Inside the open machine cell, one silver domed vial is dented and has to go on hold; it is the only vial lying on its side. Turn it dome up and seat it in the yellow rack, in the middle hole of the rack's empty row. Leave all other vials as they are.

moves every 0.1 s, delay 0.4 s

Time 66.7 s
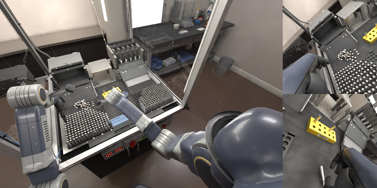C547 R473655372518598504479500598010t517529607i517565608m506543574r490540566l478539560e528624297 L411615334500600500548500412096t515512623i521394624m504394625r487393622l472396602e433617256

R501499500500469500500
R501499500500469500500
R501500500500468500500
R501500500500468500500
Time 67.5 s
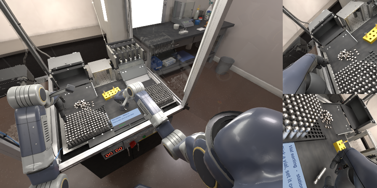C547 R473655373508598518408500539010t517529607i517565608m507543574r490540566l478539560e538626297 L411615334500600500548500412096t515512623i521394624m504394625r487393622l472396602e433617256

R501501500500469501500
R501501500500469501500
R501501500500468500500
R500502500501471500500
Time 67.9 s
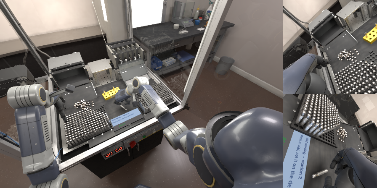C547 R472655374498598520400500491010t517529607i517565608m507543574r490540566l478539560e540621305 L411615334500600500548500412096t515512623i521394624m504394625r487393622l472396602e433617256

R500502500501476500500
R501501499500480500500
R501500499500485500500
R500500499500491500500
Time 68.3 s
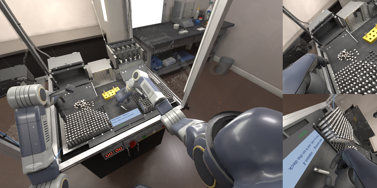C547 R472656374489598517416500446010t517529607i517565608m507543574r490540566l478539560e537612316 L411615334500600500548500412096t515512623i521394624m504394625r487393622l472396602e433617256

hold
hold
hold
R499505496
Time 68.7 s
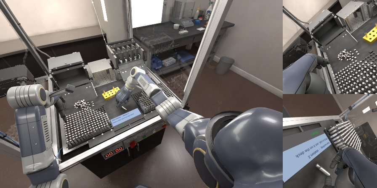C547 R470660376484598514433499426010t517529607i517565608m507543574r490540566l478539560e529606324 L408618336500600500548500412096t515512623i521394624m504394625r487393622l472396602e430621258

R498510493
R498511493
R499510496
R500507498
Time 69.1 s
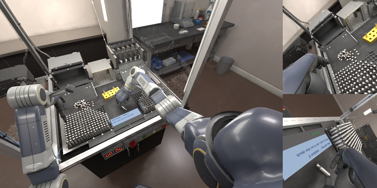C547 R472657374484598513434499425010t517529607i517565608m507543574r490540566l478539560e531602323 L411615334500600500548500412096t515512623i521394624m504394625r487393622l472396602e433617256

R500504498
R500502498
hold
hold
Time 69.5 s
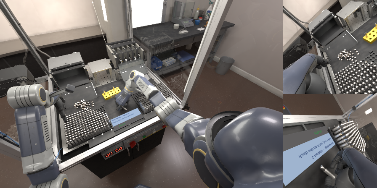C547 R472663372484598513434499425010t517529607i517565608m507543574r490540566l478539560e531604322 L411615334500600500548500412096t515512623i521394624m504394625r487393622l472396602e433617256

Rt500504500i500495500
R501498499
Ri500495500
Rt500502500i500495500
Rt500502500i500495500
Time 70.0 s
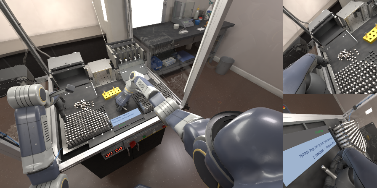C547 R471663372484598513434499425010t517529607i518565608m507543574r490540566l478539560e530604322 L411615334500600500548500412096t515512623i521394624m504394625r487393622l472396602e433617256

Rt500502500i500495500
R500498498t500503500i500495500
Rt500499499i500499499
Rt501502498i501498498m500500499r500500499l500500498
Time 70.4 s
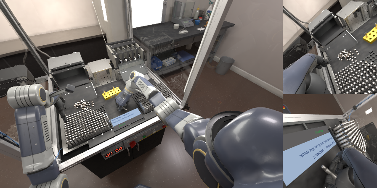C547 R472663372484598513434499425002t517534607i518558608m507543574r490540566l478539560e530604322 L411615334500600500548500412096t515512623i521394624m504394625r487393622l472396602e433617256

Rt501503497i501497497m500500497r500500497l501500497
Rt501504498i501496498
Rm500500497r500500497l501501497
Rm500500497r500500497
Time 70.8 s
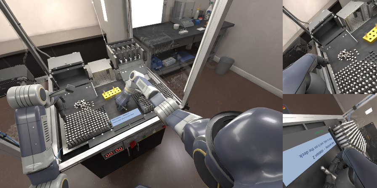C547 R471663372484598513434499425000t517534607i519555608m507543574r490540566l478539560e531604322 L411615334500600500548500412096t515512623i521394624m504394625r487393622l472396602e433617256

Rm500500497l500500498
Rm500500497r500500497l500500498
hold
Rm500500497r500501498l500501498
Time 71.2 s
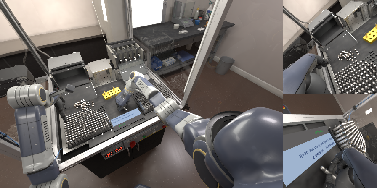C547 R471663372484598513434499425000t518535606i519555608m507543570r490540562l479540556e531604322 L411615334500600500548500412096t515512623i521394624m504394625r487393622l472396602e433617256

hold
hold
R500498499m500501499r500501499l500501499
R500495499
R500492498
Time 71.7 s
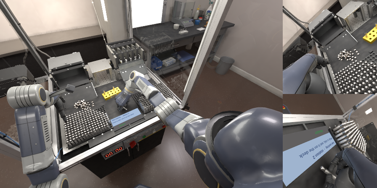C547 R471663372484598513434499425000t518535606i519555608m507544566r490540559l479540553e531604322 L411615334500600500548500412096t515512623i521394624m504394625r487393622l472396602e433617256

R501490498
R501489499
R500488499
R500491498
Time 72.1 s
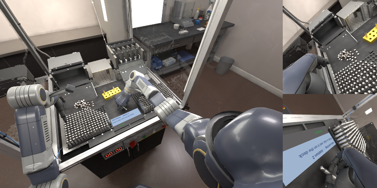C547 R471662372484598513434499425000t518535606i519555608m507544564r490541558l478541552e531604322 L411615334500600500548500412096t515512623i521394624m504394625r487393622l472396602e433617256

hold
hold
hold
R494496498499502501500
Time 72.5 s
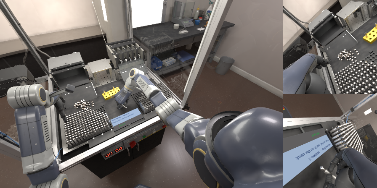C547 R471658372484598513434499425000t518534606i519555608m507544564r490542558l478541552e531604322 L411615334500600500548500412096t515512623i521394624m504394625r487393622l472396602e433617256

R486493497498505502500
R477492496497507502500
R471492494496508503500
R468494494496509503500
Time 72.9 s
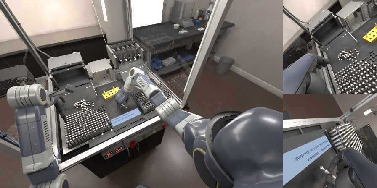C547 R471657372484598513434499425000t518534606i519555608m507544564r490542558l478541552e532604322 L411615334500600500548500412096t515512623i521394624m504394625r487393622l472396602e433617256

R468498494496509503500
R468501494496509504500
R469504493495509504500
R474506494496509503500
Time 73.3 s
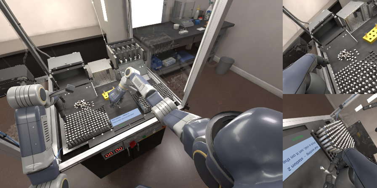C547 R460654370482598509426493433000t518534606i519555608m507544564r490542558l478541552e528603322 L411615334500600500548500412096t515512623i521394624m504394625r487393622l472396602e433617256

R480507494497508503500
R488508495497506503500
R494507496498505502500
R497505498499503501500
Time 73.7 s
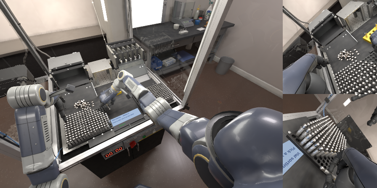C547 R446655368478597505418484445000t518534606i519555608m507544564r490542558l478541552e520601321 L411615334500600500548500412096t515512623i521394624m504394625r487393622l472396602e433617256

R500504498
R500502499
R501501499
hold
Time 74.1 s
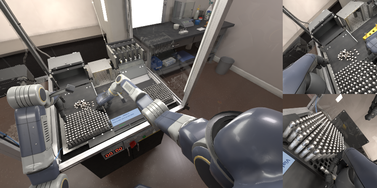C547 R438662368476597503414480454000t518534606i519555608m507544564r490542558l478541552e515606321 L408618336500600500548500412096t515512623i521394624m504394625r487393622l472396602e430621258

R501499498
hold
hold
Rt500503499r500501500
Rt500501500i500499500r500501500
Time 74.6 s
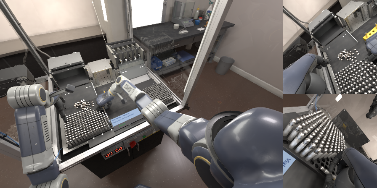C547 R438663369475597503414479454000t518534606i519555608m507544564r490542558l478541552e514605321 L408618336500600500548500412096t515512623i521394624m504394625r487393622l472396602e430621258

R501500499t500499500i500501500r500499500
Rt500498500i500503500r500499500
Rt500496500i500504500
Rt500495501i499505500
Rt500495500i499508500m500499504r500500502l500500502
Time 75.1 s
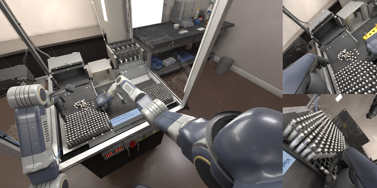C547 R438663369475597503414480454000t518534607i519555608m507544564r490542557l478541552e514605320 L408618336500600500548500412096t515512623i521394624m504394625r487393622l472396602e430621258

Ri499506500m500499507r499501504l500499503
Rm500499507r500499506l500499503
Rt500501500m500500505r500500504l501497504
Rm500500503l501498503
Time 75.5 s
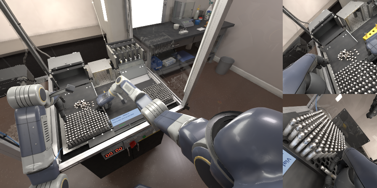C547 R438664369475597503414480454007t518530607i519560608m507544564r490541558l478541552e514605321 L408618336500600500548500412096t515512623i521394624m504394625r487393622l472396602e430621258

Rr500500502l501499504
Rl500500502
R501498498m500500501
R501497498r500499501
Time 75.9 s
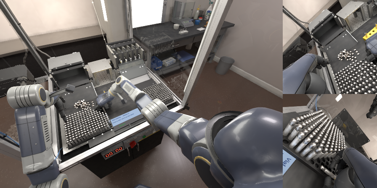C547 R438664369475597503414480454011t518528606i518565608m507543572r490541563l479539557e514605321 L408618336500600500548500412096t515512623i521394624m504394625r487393622l472396602e430621258

R501495498l500501501
R501490498
R504481499502501502500
R509474499503502505500
R515473500506502508500
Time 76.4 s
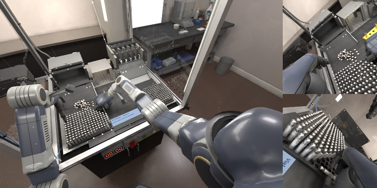C547 R438663369475597503414480454010t518529606i518565608m507543574r490540566l479538559e514605320 L408618336500600500548500412096t515512623i521394624m504394625r487393622l472396602e430621258

R520476501508503511500
R523481501509504513500e527524481
R522485501509504514500
R518490501508503511500
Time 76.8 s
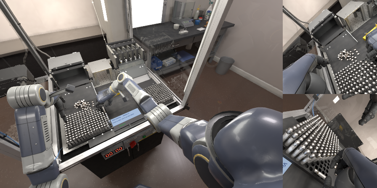C547 R440654369470595507414477455010t518529606i518565608m507543574r490540566l478539560e519610318 L408618336500600500548500412096t515512623i521394624m504394625r487393622l472396602e430621258

R513494500506502508500
R507497500
R502499500501501501500
hold
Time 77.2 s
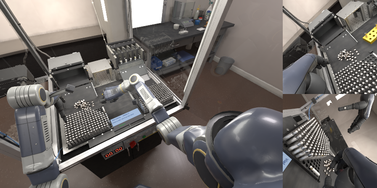C547 R452643368454586522417467455010t518529606i518565608m507543574r490540566l478539560e533618308 L411615334500600500548500412096t515512623i521394624m504394625r487393622l472396602e433617256

hold
hold
Rt500497504i498504506
Rt500487514i497517515
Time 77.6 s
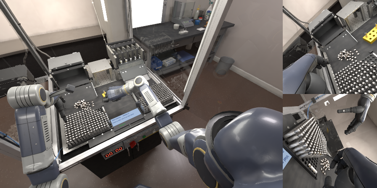C547 R454642369450582527418464455010t518529606i518565608m507543574r490540566l478539560e535621304 L411615334500600500548500412096t515512623i521394624m504394625r487393622l472396602e433617256

Rt501475518i497531516
Rt500467512i499533508
Rt498473502
Rt497485498i501509498
Rt497493498
hold
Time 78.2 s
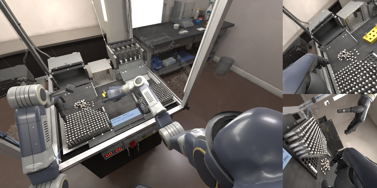C547 R454642369450582527418464456033t518516621i514584624m507543574r490540566l478539560e535621304 L411615334500600500548500412096t515512623i521394624m504394625r487393622l472396602e433617256

hold
hold
hold
R499500498t500507502i500494502
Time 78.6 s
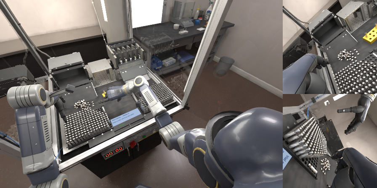C547 R454642369450582526418464456072t515488623i515606624m507543574r490540566l478539560e535621304 L411615334500600500548500412096t515512623i521394624m504394625r487393622l472396602e433617256

R498500497t500516502i500483502
R497500497t501516501i500483501
R497501497t500511500i500489500
R496501497t500509500i500490500
R496502496t500512500i500488500
R496502497t500512500i500489500
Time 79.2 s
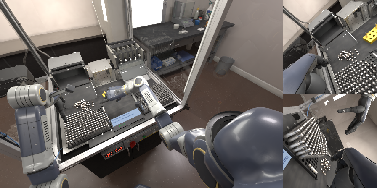C547 R453642368450582526418464456055t515499625i515593626m507543574r490540566l478539560e535621304 L411615334500600500548500412096t515512623i521394624m504394625r487393622l472396602e433617256

R497502497t500510500i500488500
R497502497t500509500i500489500
R497503497t500509500i500494500
R497503497t500500499i500497499
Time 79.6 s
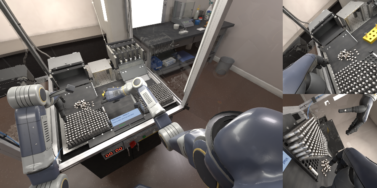C547 R452643367450583526418464456033t515513625i515578626m507543574r490540566l478539560e535621304 L411615334500600500548500412096t515512623i521394624m504394625r487393622l472396602e433617256

R497503497t500505498i500492498m500500498r500501499l501500498
R498503497t500501500i500499500m499500500r499500500l501500500
R498503498t500506500i500497500m500500499r500500499l500500499
R498503498t501506499i501497499m500500497r500500497l500500497
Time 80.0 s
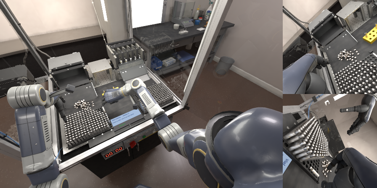C547 R450645367450582526418465456017t515524625i515568626m507543574r490540566l478539560e534622303 L411615334500600500548500412096t515512623i521394624m504394625r487393622l472396602e433617256

R498503498t500502500i500501500m500500501r500500501l500500501
R498504497t500501500i500499500r500500501l500500501
R498504497t500504499i500496499m500500499r500501499l500500499
R499504498t500501500i499500500m500501501r500500501l501500500
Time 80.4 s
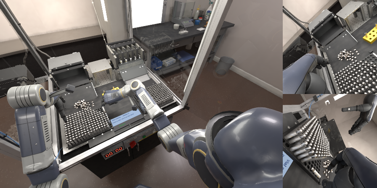C547 R449646366450582526418464456011t515527624i515564625m506543573r490540565l479539559e534622303 L411615334500600500548500412096t515512623i521394624m504394625r487393622l472396602e433617256

R499504499t499498501i499504501l500500501
R499503499
R499502498t500498501l500500501
R500502498
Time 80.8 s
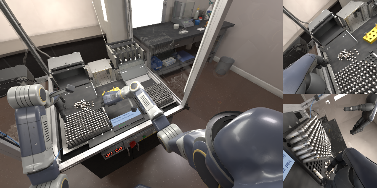C547 R448648365450582526418465455006t516531623i516561624m506543572r490541564l478539558e533622302 L411615334500600500548500412096t515512623i521394624m504394625r487393622l472396602e433617256

hold
R500500499
hold
hold
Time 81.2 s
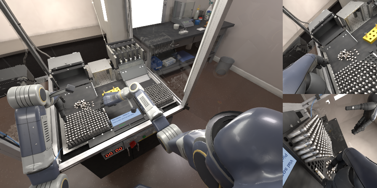C547 R448650365450582526418464456012t515528625i515566625m506544574r490540566l479539560e533622302 L411615334500600500548500412096t515512623i521394624m504394625r487393622l472396602e433617256

hold
R498504498
R495508497
R495510497
R497510497500499500500
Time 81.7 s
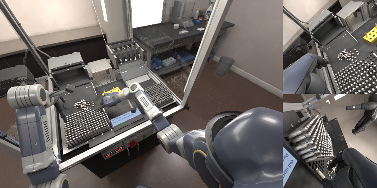C547 R448650365450582526418464456012t515528625i515566625m506544574r490540566l479539560e533622302 L411615334500600500548500412096t515512623i521394624m504394625r487393622l472396602e433617256

R499510498
R499507499
R499505499
R500504499
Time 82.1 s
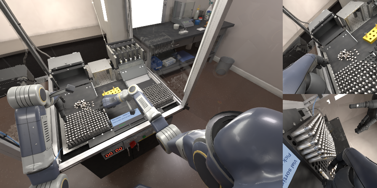C547 R446654364450583526418464455012t515528625i515566625m506544574r490540566l479539560e532622301 L411615334500600500548500412096t515512623i521394624m504394625r487393622l472396602e433617256

hold
hold
hold
Rt501505500i501495500
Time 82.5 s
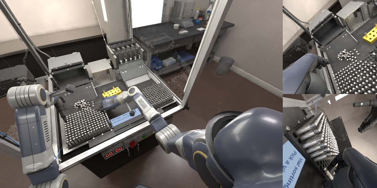C547 R445657364450583526418464455011t515528625i515566625m506544574r490540566l479539560e532622302 L411615334500600500548500412096t515512623i521394624m504394625r487393622l472396602e433617256

hold
Rt501505500i501495500
Rt500504500i500495500
Rt500504500i500495500
Rt500504500i500495500
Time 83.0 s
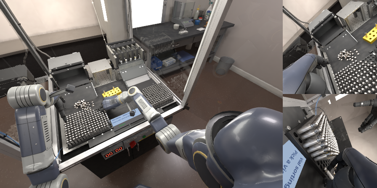C547 R445658364450583526418465455007t514531624i516563626m506544574r490540566l479539560e532622302 L411615334500600500548500412096t515512623i521394624m504394625r487393622l472396602e433617256

Rt501502499i500497499
Rt501506498i501494498m500500497r500500497l500500498
R500500499
Rt501507498i501492497m500500497r500500497l501500497
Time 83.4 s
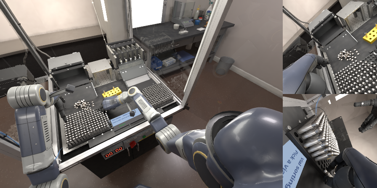C547 R445658364450583526418464455001t514536625i516559626m506544574r490540566l479539560e532622302 L411615334500600500548500412096t515512623i521394624m504394625r487393622l472396602e433617256

Ri501492498m500500497r500500497
Rm500500497r500500497l501501498
Rm500500497l500500498
hold
